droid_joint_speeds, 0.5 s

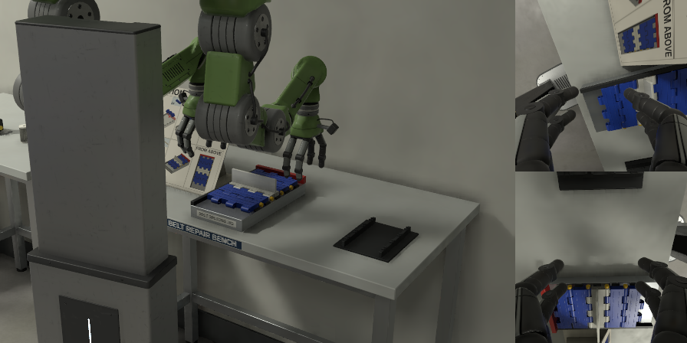R joints 2 -11 66 53 127 139 -43, 511 -209 150, 0 0 -100, -98 20 0, 99, tips 18 -58 147, 18 57 147, -18 57 147, -18 -58 146. L joints -18 -22 83 48 126 139 -64, 469 74 180, 1 0 -100, 88 -47 0, 60, tips 18 38 146, 18 -38 147, -18 -44 147, -18 60 147. Torso joints 847. Base. Camera -1158 -752 795, 87 35 -35, 38 -92 1

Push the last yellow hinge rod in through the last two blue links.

[0.00, 0.01, -0.01, -0.01, 0.00, 0.00, 0.00, 0.21, 0.000, 0.000, 0.000, 0.000, 0.000, 0.000, 0.000, 0.000, 0.000, 0.000, 0.000, 0.000, 0.00, 0.00, 0.00, 0.00, 0.00, 0.00, 0.00, 0.53, 0.000, 0.000, 0.000, 0.000, 0.000, 0.000, 0.000, 0.000, 0.000, 0.000, 0.000, 0.000, 0.000, 0.000, 0.000, 0.000]
